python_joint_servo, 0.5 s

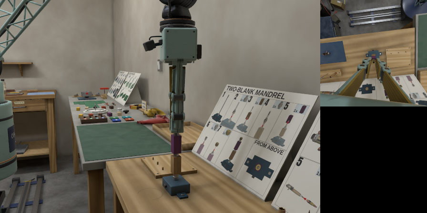R joints 51 55 59 0 66 143, 668 -781 189, 0 -1 -100, 24 97 -1, 18. Torso joints 176. Camera 394 -1458 346, 32 94 -15, 95 -32 0
arm.servo_j([0.884, 0.964, 1.025, -0.007, 1.149, 2.501])
arm.gripper.move(0.018)
torso.move(0.176)

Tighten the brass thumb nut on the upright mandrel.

arm.servo_j([0.884, 0.965, 1.024, -0.007, 1.151, 2.554])
arm.gripper.move(0.030)
